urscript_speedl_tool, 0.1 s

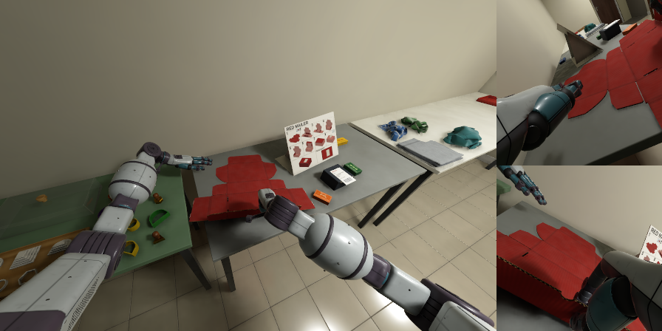R 69 645 418, -1 99 13, -6 -13 99, 0, tips 21 46 153, 30 63 155, 6 66 153. L -323 677 670, 15 99 8, -86 17 -49, 36, tips 72 -128 92, 38 -178 119, 6 -190 126. Base. Head 0 42. Camera 1515, 0 67 74, 100 0 0

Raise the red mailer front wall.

speedl(in_tool([-0.009, -0.073, -0.007, 0.00, 0.01, 0.07]), a=5) # right
rq_move(255) # right
set_thumb([0.000, 0.000, 0.000]) # right
set_index([0.000, 0.000, 0.000]) # right
set_middle([0.000, 0.000, 0.000]) # right
speedl(in_tool([0.000, 0.000, 0.000, 0.00, 0.00, 0.00]), a=5) # left
rq_move(180) # left
set_thumb([0.000, 0.000, 0.000]) # left
set_index([0.000, 0.000, 0.000]) # left
set_middle([0.000, 0.000, 0.000]) # left
set_base([0.000, 0.000, 0.00])
set_head([0.00, 0.00])
